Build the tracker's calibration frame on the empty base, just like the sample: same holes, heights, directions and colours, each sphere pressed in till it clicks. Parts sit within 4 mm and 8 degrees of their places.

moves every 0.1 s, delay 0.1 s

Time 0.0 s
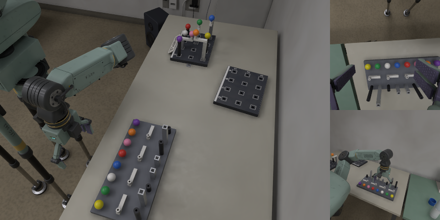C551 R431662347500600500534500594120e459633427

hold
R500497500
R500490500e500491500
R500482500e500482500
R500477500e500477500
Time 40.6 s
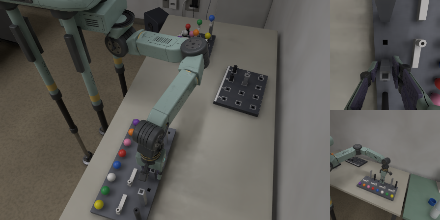C551 R489703345500600500404500528032e526638427

hold
hold
hold
hold
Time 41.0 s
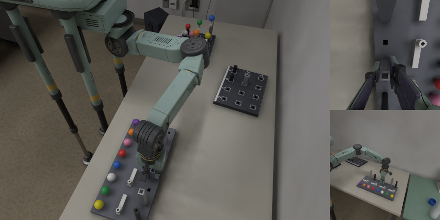C551 R489703345500600500404500528018e526638427

hold
hold
R500498500
R500490500
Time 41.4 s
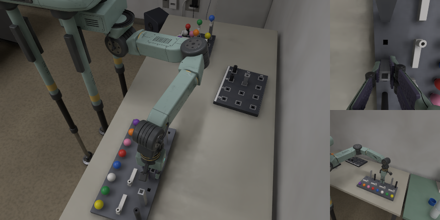C551 R489703345500600500404500528017e526638427

R501480501
R503468504
R506460509
R514458518500501500500
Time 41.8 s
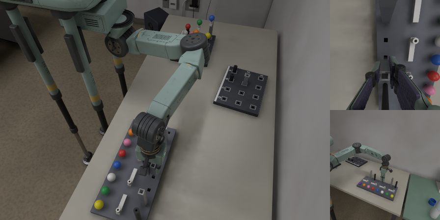C551 R490692346500600500404500528017e526634429

R521463528
R527471536501501501500
R530480540501502500500
R532487542
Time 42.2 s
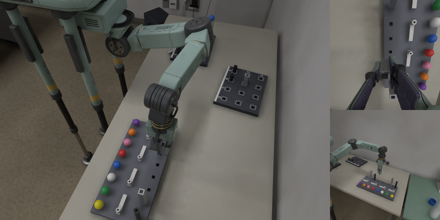C551 R499678359500600499404500529017e530626441

R533492544501501500500
R533496544501501501500
R534499544
R534502545501502500500
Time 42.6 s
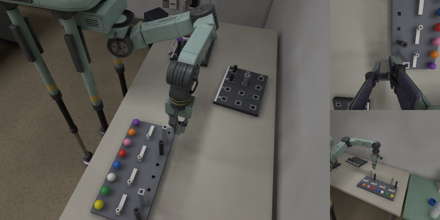C551 R513675377500600499405500531017e536625462

R534503545
R533505544
R533506543500501500500
R533507544501502500500e498515544
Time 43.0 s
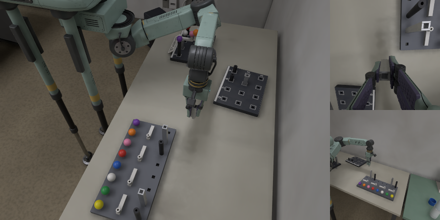C551 R528676397500600500406500533017e538628483

R533507544
R533508544501501500500
R532507543500501500500
R533508543500501499500e486502538
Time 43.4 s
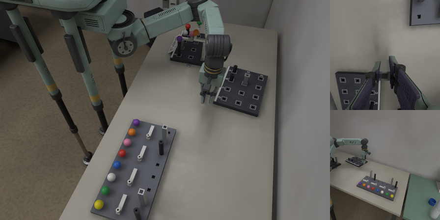C551 R543680415500600500406500535017e537635502

R533509543501501500500e483495536
R532509544501502500500e484499532
R532510543
R533512543500501499500
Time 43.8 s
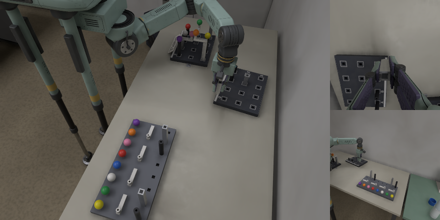C551 R557683434500600500407500537017e530635518

R532514542
R527516536501501500500
R521517528501501500500
R513518517
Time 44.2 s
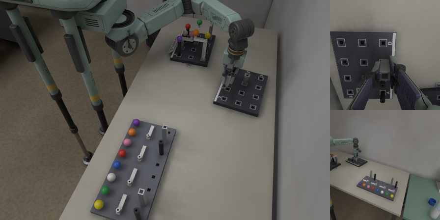C551 R569690450499600500408499539017e526641528

R506518508
R501511501
R500504499
hold
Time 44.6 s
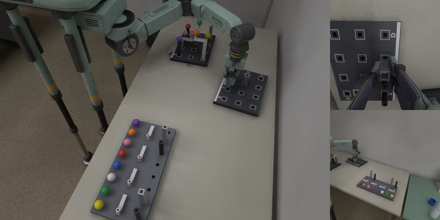C551 R572696454500600500408500539017e525644530

hold
R500503500
R499506499
R499507499
R500506500
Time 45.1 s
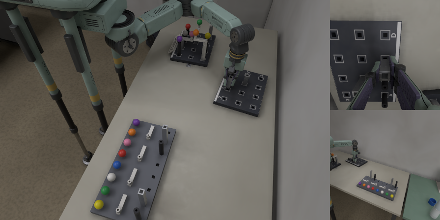C551 R572697454500600500408500539017e525645530

R500506500
R500507500
R500508500
R500508500
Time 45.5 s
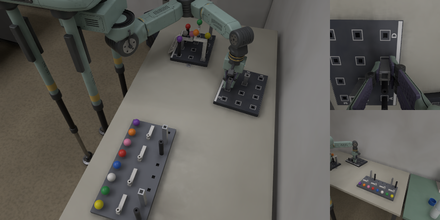C551 R572700453500600500408500539017e525646530

R500505500
R500502500
hold
hold
R500501500500501500515
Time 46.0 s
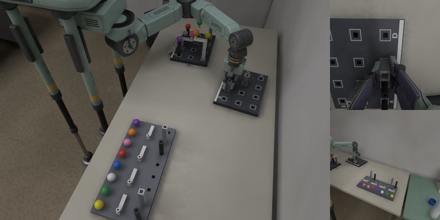C551 R572702453500600500408500539017e525647530

hold
hold
hold
hold
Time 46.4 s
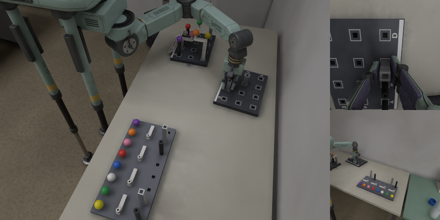C551 R572702453500600500408500540029e525648530

hold
R500494500
R500485500
R498473498
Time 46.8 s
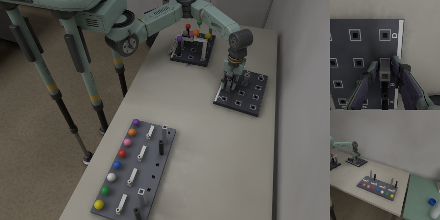C551 R572702453500600500408500540032e525647530

R495463494500499500500
R490460488
R483463481
R475471472500499500500
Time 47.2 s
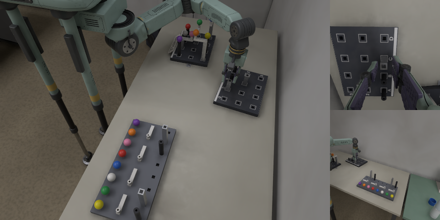C551 R570688451500600500408500539032e525640528

R469483465
R466491461500498501500
R464494459
R463495458500498500500
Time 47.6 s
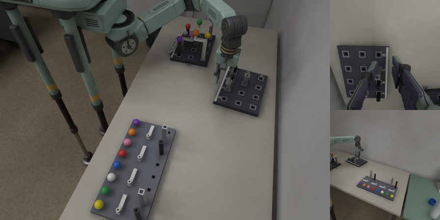C551 R557679437500600500407500537032e528633521

R463496458
R464496459499499500500
R464496459499498501500
R464496459
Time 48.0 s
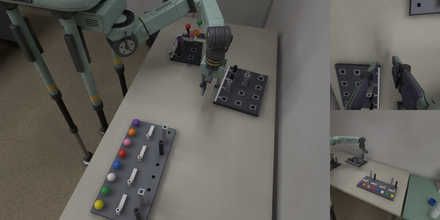C551 R541677419501600501406501535032e532627508

R463495459499499501500
R464495459499498500500
R463495458e507498453
R464496459500499500500e508507450
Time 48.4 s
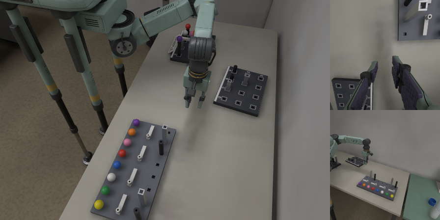C551 R525675401500600500405500532032e535622491

R464496458500499501500e504504450
R465497460499498501500
R464499460499498500500
R468508464
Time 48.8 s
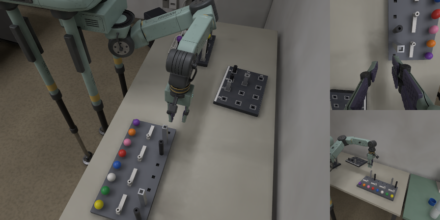C551 R509673384500600500405500530032e536622469

R475519471499499500500e499515463
R482530480e504528472
R489539487e505527482
R494539493500500500500e504521490
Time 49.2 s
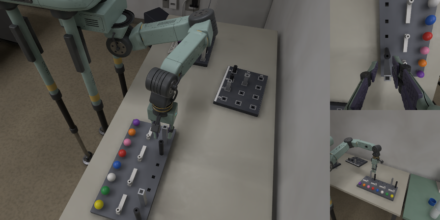C551 R497680371500600500404500528032e535627453

R498531498
R499521500
hold
hold
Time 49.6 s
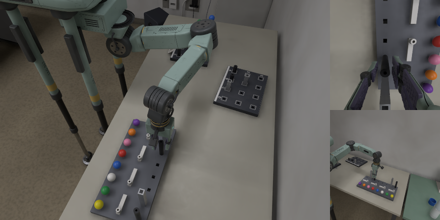C551 R496694369500600500404500528032e536634450

hold
R501506501
R501512501
R500513500
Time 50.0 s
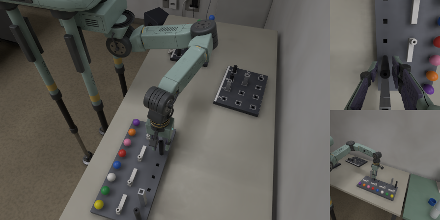C551 R496695369500600500404500528032e536634450

R500509499
R500505500
hold
hold
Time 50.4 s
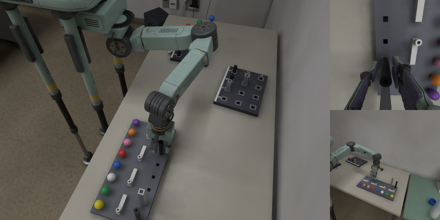C551 R496699369500600500404500528032e537636450

R500499500500500500468
hold
R500500500
hold
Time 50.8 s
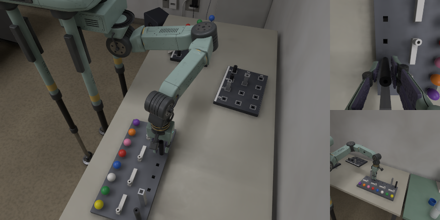C551 R496699369500600500404500528026e537636450

hold
hold
hold
hold
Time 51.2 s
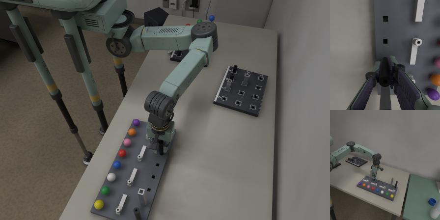C551 R496699369500600500404500528016e537636450

R500499500
R500490500
R500479500
R501466500
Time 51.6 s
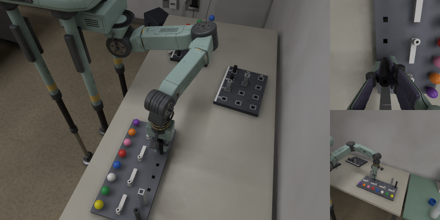C551 R496696369500600500404500528016e537636450

R503457502
R508451505
R513451509
R521459514
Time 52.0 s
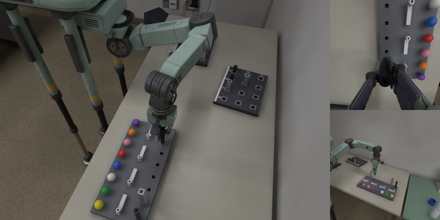C551 R498677371500600500404500528016e535628452

R528471520500501500500
R537486525
R542498529500501500500
R545504531501502500500
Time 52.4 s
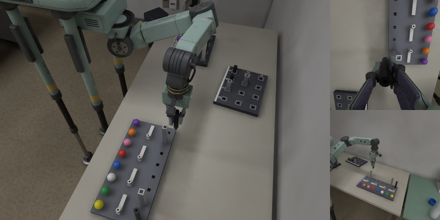C551 R512667380500600499404500529016e536624463

R545505531
R546506531501501499500
R546506532500502499500
R546506532
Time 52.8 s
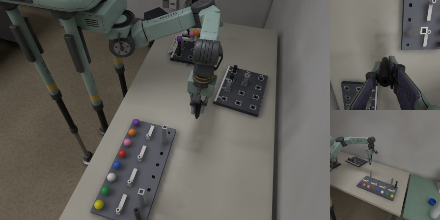C551 R532669393500600500405500532016e539628479

R546506532500501500500e496500531
R546506532501501500500e494496528
R545505531500502499500
R546507531
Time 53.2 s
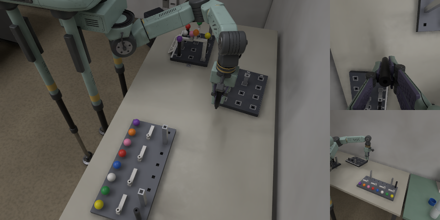C551 R552671407500600500406500534016e538630493

R546508531500501500500
R545508531501501500500
R545509531501502499500
R545510531
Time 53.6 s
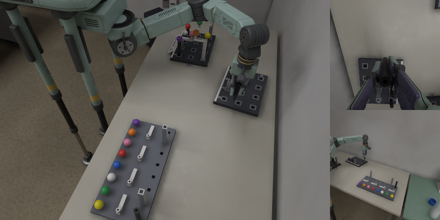C551 R572675420499600500407499536016e537634501

R545511531500501499500
R545514531500501499500
R542516529500501499500
R538520525500501499500
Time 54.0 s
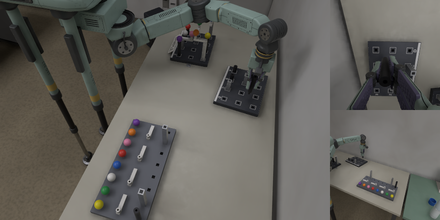C551 R591680434499600500407500538016e537638503

R529523519500501499500
R517524511
R507521503
R501513500
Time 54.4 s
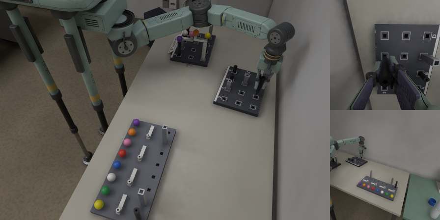C551 R602690441500600500408500539016e538643503

hold
R500500500
R500500499
hold
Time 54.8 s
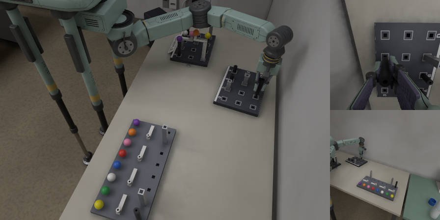C551 R602692441500600500408500539016e538644504

hold
hold
R500500499
hold
hold
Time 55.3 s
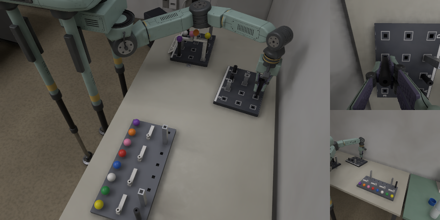C551 R602692441500600500408500539016e538644504

hold
R500502501
R500505501
R500506501
R500506500
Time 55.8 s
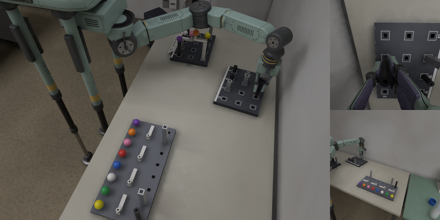C551 R602693441500600500408500539016e538645504

R500507500
R500508500
R500509500
R500508500
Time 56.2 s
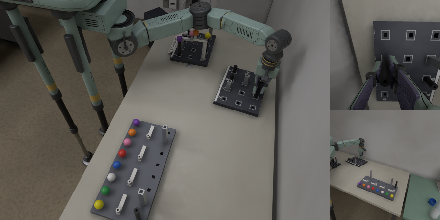C551 R602697441500600500408500539016e538646504

R500505500
hold
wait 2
R500501500500500500516
hold
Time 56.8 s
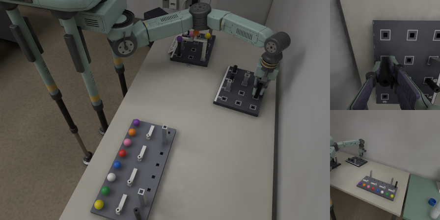C551 R602698441500600500408500539016e538647505

hold
hold
hold
hold
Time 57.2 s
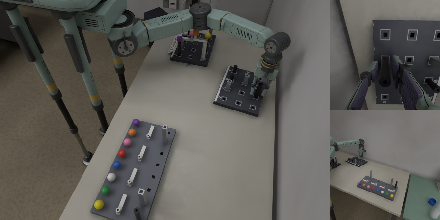C551 R602699441500600500408500539032e538647505

R500498500
R500490500
R500480499
R499469498
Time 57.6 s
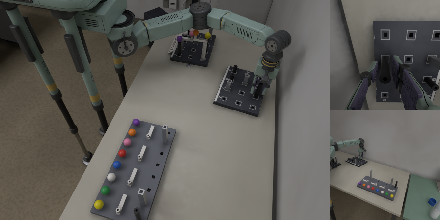C551 R602696441500600500408500539032e538647505

R496463497
R489465489
R481472479
R472478469
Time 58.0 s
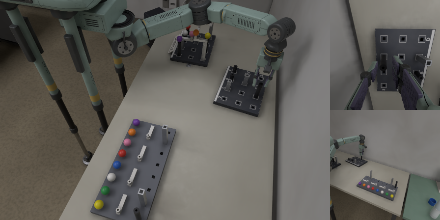C551 R599681437500600499408501539032e538639503

R466486464501499500500
R463492460
R464496460500499501500
R463498458499499501500
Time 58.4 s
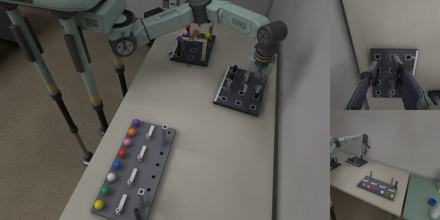C551 R584676422501600501408501538032e538635498

R462499459
R463499461500499500500
R463498460500498501500
R464498460
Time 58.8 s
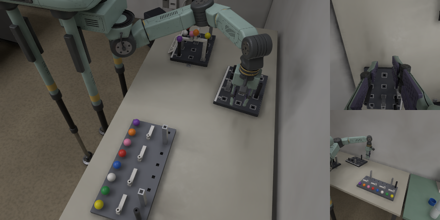C551 R567675404501600500407501536032e539633490

R464499460e502499471
R463499460500499500500e501499469
R463498460
R463498460499499500500
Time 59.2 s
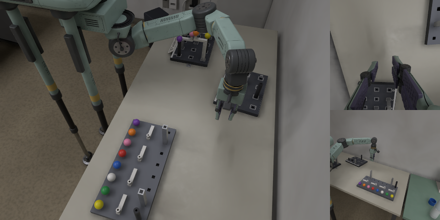C551 R551674387500600501406500535032e540631476

R464499460
R463499459499499500500
R463498459500499500500
R463498460500499500500
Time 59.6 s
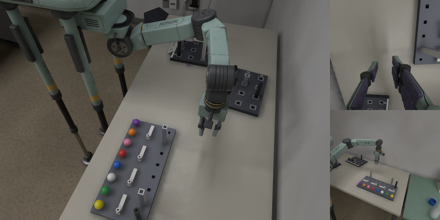C551 R535674369500600500406500533032e538629460

R463498461
R463498460499499500500
R462498459
R463499460500499500500
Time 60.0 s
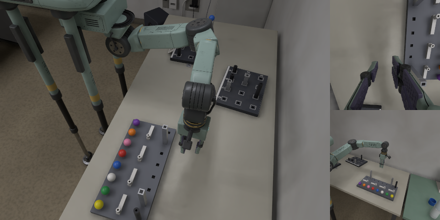C551 R519673352500600500405500532032e531628442

R463499460
R463498460499499500500
R463498460
R462499459499499500500
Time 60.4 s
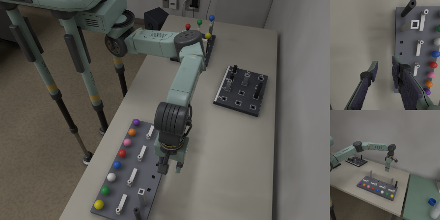C551 R502672335500600501405500530032e521628424

R463501460499499500500
R464504460499499500500
R465509461
R471518468499499499500
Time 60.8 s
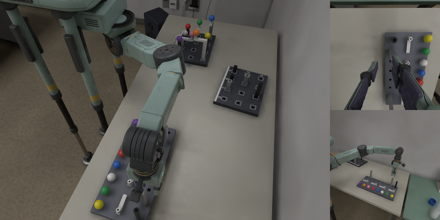C551 R488672320500600501404499529032e504629407

R480526477499499499500
R489534486
R496538494
R500533499
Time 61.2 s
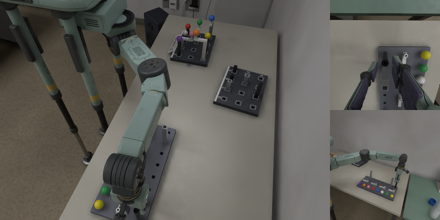C551 R478683309500600501404500528032e491636397

R501526500
R501514500
hold
hold
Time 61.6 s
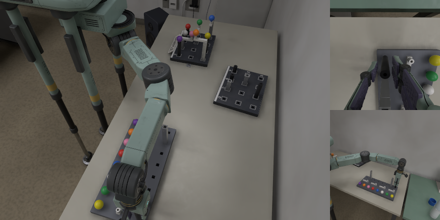C551 R478694309500600500404500528032e494641398

hold
hold
R500507500
R500512501
R501513501
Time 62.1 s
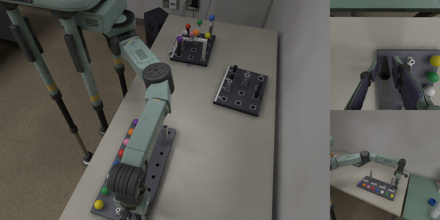C551 R478696309500600500404500528032e495641398

R501509500
R500504500
hold
R500500500
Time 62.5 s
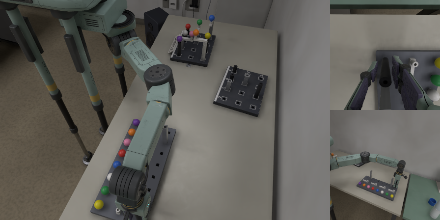C551 R478699309500600500404500528032e496643398

R500500500500500500468
hold
hold
hold
hold
